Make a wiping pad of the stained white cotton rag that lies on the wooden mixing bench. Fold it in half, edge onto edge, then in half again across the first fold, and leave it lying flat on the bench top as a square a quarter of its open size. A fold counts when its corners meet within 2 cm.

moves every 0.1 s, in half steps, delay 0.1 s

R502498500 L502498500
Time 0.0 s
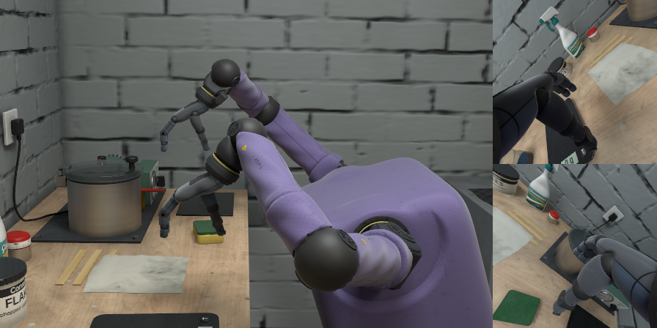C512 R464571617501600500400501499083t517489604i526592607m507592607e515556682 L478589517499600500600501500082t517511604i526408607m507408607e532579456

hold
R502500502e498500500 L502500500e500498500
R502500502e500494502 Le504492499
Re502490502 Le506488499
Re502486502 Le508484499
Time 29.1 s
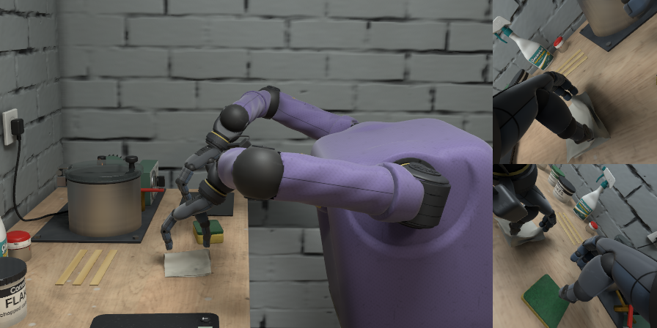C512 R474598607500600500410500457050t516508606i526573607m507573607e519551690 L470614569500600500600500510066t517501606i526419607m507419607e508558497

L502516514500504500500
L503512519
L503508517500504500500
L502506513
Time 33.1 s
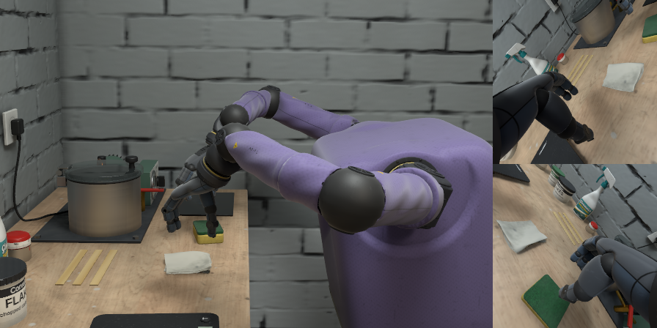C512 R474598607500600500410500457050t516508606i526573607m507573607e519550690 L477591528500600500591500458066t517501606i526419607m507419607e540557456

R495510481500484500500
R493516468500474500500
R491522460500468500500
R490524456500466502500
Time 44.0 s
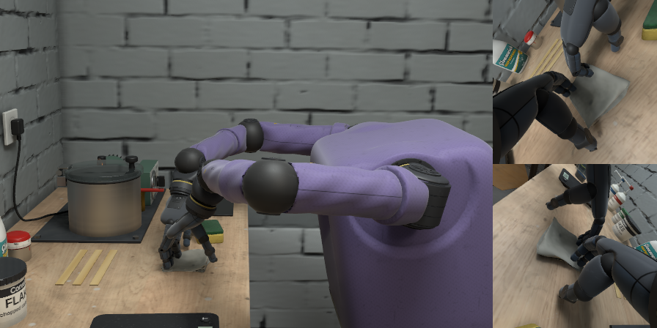C512 R465624584502600504466504406051t516507606i526574607m507574607e505572669 L472620559519598493596480478082t517511604i526408607m507408607e513560486

R503504505
Ri500497500m500497500
hold
hold
hold
hold
Ri500496500m500496500 Li500499499
hold
hold
hold
Li500499500
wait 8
Ri500496499
R503502505m500496499
R503498505
R503490505 L502502498i500500501
R503474507i500497500m500497500 L502498498
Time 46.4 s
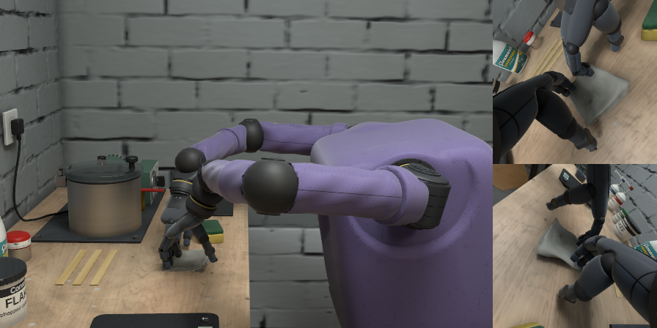C512 R465624584502600504467504406049t516507606i526572606m507572606e505571670 L472620559519598494595480478082t517511604i526408606m507408606e513560486

R503458509500502500500i500498500e503476505 L503490496i500501500
R511442520498510502500i500501500m500500501e510466524 L503476494498500502500
R518434536498520502500i500503500m500503500e517458540 L504458491499500504500
R522434551496526501500 L506442477503502507500
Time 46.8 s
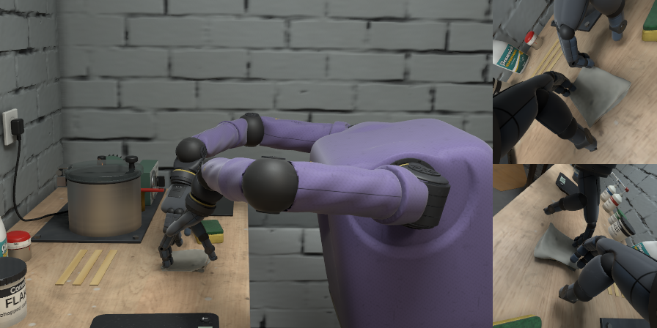C512 R465616586502600504464504407047t516507606i526570606m507570606e506566672 L472618558519598493596480478082t517511604i526408607m507408607e513559485

R520438556495530503500i500502500m500502500 L507432459506506511500
R520450558496532501500 L510436441506510513500
R520458558496532501500 L509440428506514513500
R517468554498530502500 L507448424506514511500e561498430
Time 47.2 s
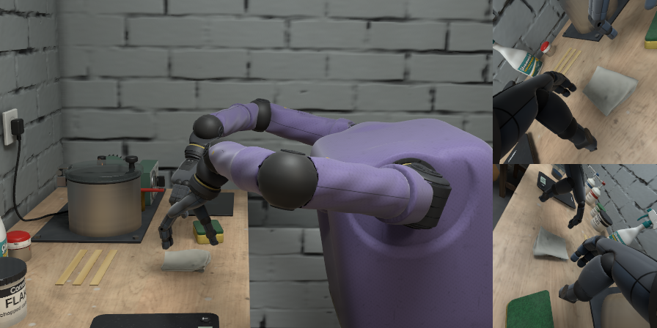C512 R469603598501600500444501417050t516507606i526573606m507573606e513558685 L473605550511599495596488474082t517511604i526408607m507408607e521555475

R515476543500528500500 L509456426506514511500
R511482532500522500500e519482520 L507468436504514511500
R508486524500516500500 L505478448503512509500
R505492515500510500500 L504486464501510504500
